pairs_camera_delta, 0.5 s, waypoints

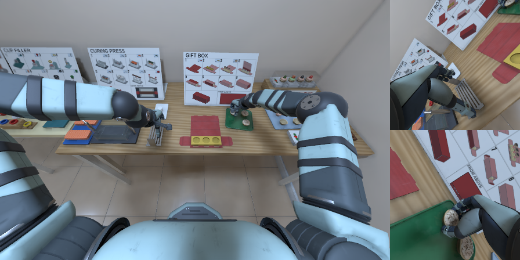R 234 -109 792, 0 58 82, -18 -80 57, 37, tips 13 14 104, 17 63 106, 3 63 106, -10 58 102. L -152 -17 570, 0 58 82, -1 82 -58, 81, tips 13 10 103, 18 -89 104, 3 -90 105, -11 -90 102. Base. Head 0 54. Camera 606, 0 -58 -82

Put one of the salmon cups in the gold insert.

R: position x=+0 y=-2 z=-2 grip=-1 thumb thumb_x=+0 thumb_y=+1 thumb_z=+0 index index_x=+0 index_y=+0 index_z=-1 middle middle_x=+0 middle_y=-2 middle_z=+0 ring ring_x=+0 ring_y=+0 ring_z=+0 | L: position x=+0 y=+0 z=+0 rotation rx=+0.0 ry=+0.1 rz=+0.0
